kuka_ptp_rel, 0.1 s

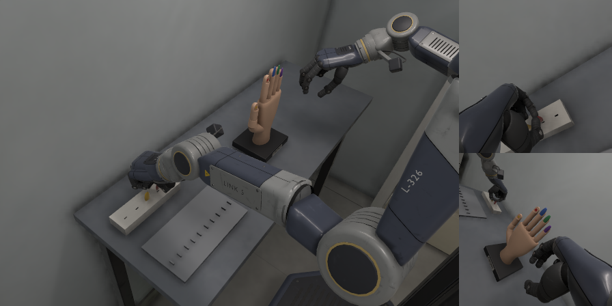R joints 11 -17 10 109 50 -64 -67, 386 -186 167, 24 14 -96, 78 56 28, 30, tips 15 24 124, 24 69 125, 6 69 125, -10 40 66, -21 39 59. L joints 55 19 -67 67 11 -33 16, 544 237 44, 9 -6 -99, -99 -7 -8, 0, tips 18 -38 106, 19 -51 108, 6 -44 71, -10 -40 64, -21 -39 57. Torso joints 745. Base. Camera 153 576 650, 38 -61 -69, -80 -59 9

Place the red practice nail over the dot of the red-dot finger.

R: GRIP(30.3)
L: PTP_REL {A1 0.30, A2 -0.12, A3 0.06, A4 1.02, A5 -0.02, A6 -0.92, A7 -0.22}
L: GRIP(0.4)
L: SET_ring({ring_x 0.0, ring_y 0.1, ring_z -1.0})
